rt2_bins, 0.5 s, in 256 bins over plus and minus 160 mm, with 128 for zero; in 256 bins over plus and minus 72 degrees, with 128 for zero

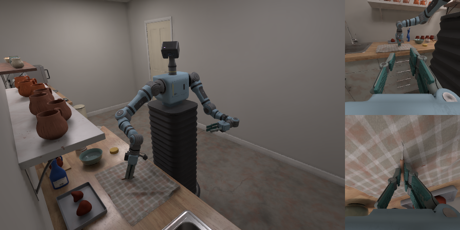R 262 -590 937, -7 -31 -95, 87 -48 9, 8. L 389 17 1061, -26 -96 0, -96 26 0, 36. Camera 1102 -954 1678, -70 60 -39, 67 74 -4

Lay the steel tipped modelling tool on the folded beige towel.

0 128 128 128 128 128 128 205 128 128 128 128 128 128 179
